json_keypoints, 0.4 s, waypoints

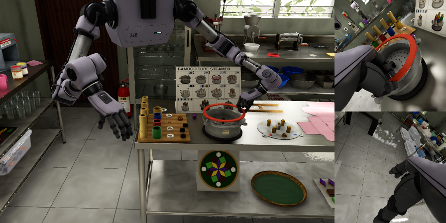R 481 -310 333, 0 0 -100, 82 57 0, 96, tips 15 -12 123, 26 105 124, 5 106 125, -16 106 122, -40 102 103. L 244 496 131, -5 -11 -99, 50 86 -12, 9, tips 16 -35 124, 21 -59 125, 5 -58 126, -12 -43 55, -28 -41 51. Base. Camera 1320 -565 806, -79 43 -43, 48 88 0
{"right": {"points": [480.8, -310.1, 452.6, 433.1, -343.0, 332.6, 528.3, -276.8, 332.6], "thumb": [15.0, -12.0, 123.1], "index": [25.9, 105.5, 124.4], "middle": [5.0, 106.2, 125.3], "ring": [-16.1, 106.2, 121.7], "little": [-39.7, 102.0, 103.2]}, "left": {"points": [250.0, 509.0, 250.5, 250.7, 508.8, 129.6, 236.3, 484.1, 133.0], "thumb": [15.5, -34.6, 124.0], "index": [21.5, -59.0, 125.3], "middle": [5.0, -57.9, 125.8], "ring": [-11.8, -43.5, 55.3], "little": [-27.8, -40.5, 50.6]}, "base": [0.0, 0.0, 0.000]}

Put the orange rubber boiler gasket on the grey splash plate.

{"right": {"points": [480.8, -310.2, 452.8, 433.0, -342.5, 332.7, 528.8, -277.0, 333.0], "thumb": [15.0, -11.9, 123.1], "index": [25.9, 105.4, 124.4], "ring": [-16.1, 106.2, 121.8]}, "left": {"points": [250.4, 507.5, 240.6, 248.5, 505.0, 120.2, 238.5, 487.8, 122.4], "thumb": [19.4, -62.7, 111.9], "index": [20.5, -42.7, 118.8], "middle": [5.0, -43.3, 117.4], "ring": [-11.6, -43.5, 55.3], "little": [-27.4, -39.8, 51.1]}, "base": [-0.1, 0.1, 0.000]}
